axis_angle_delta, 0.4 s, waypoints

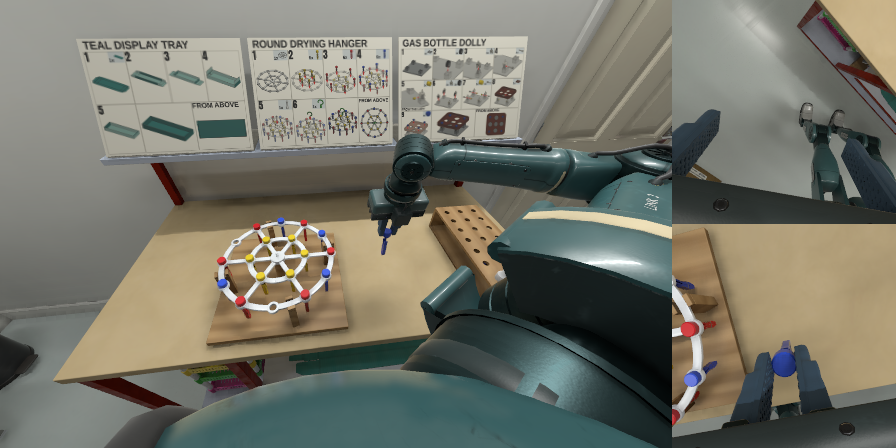R 333 -389 1044, 18 -12 -98, -51 -86 1, 20. L 406 398 1162, 0 0 -100, 0 -100 0, 110. Base. Head -37 42. Camera 96 -51 1414, 59 -45 -67, -61 -79 0

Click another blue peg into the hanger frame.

right position: 3.1 15.5 0.0; rotation: 0.99 0.08 0.11 0.3; gripper: 0.0
left position: 0.0 0.0 0.0
base: 0.0 0.0 0.0
head: 0.1 0.0
